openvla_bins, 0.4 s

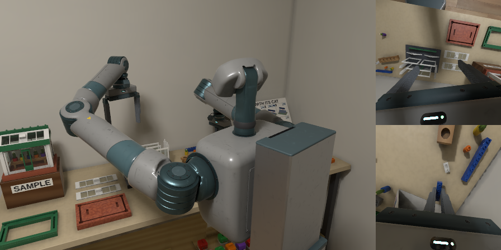R 186 119 1736, 2 93 35, -63 -26 73, 14. L -283 -7 1289, 2 94 35, -78 24 -59, 128. Base. Camera 1561, -2 -94 -35

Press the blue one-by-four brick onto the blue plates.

130 103 64 129 145 135 0 128 128 128 128 128 128 255 128 128 128
